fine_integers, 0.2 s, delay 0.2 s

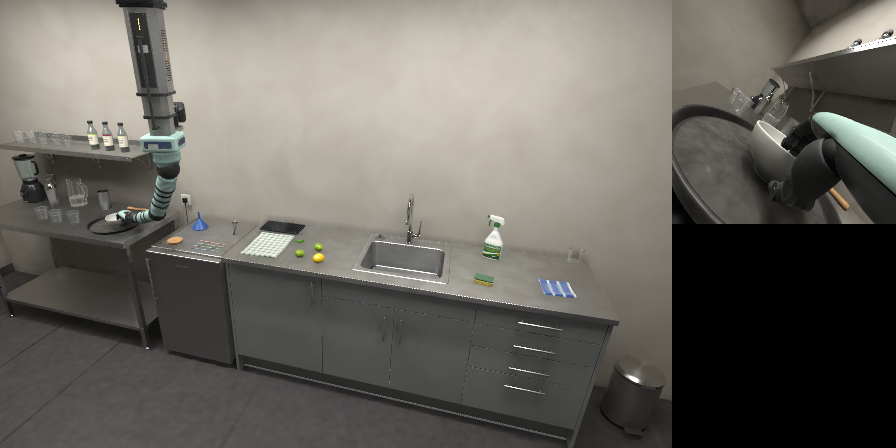R 472 568 40, 42 47 -78, 52 58 63, 33, tips 15 23 124, 23 71 125, 5 71 125, -13 71 122, -35 81 110. Base. Camera -2178 -853 1172, 92 -2 -40, -2 -100 1
47206,56767,4000,9788,25760,9097,3350,1500,2259,12402,2265,7105,12494,500,7113,12527,-1294,7121,12154,-3515,8086,10958,0,0,0

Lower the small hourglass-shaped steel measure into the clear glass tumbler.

46924,54008,8088,10018,25901,8783,4285,1495,1736,12403,2281,7625,12495,500,7633,12529,-1306,7601,12157,-3523,8323,10958,-4,1,0
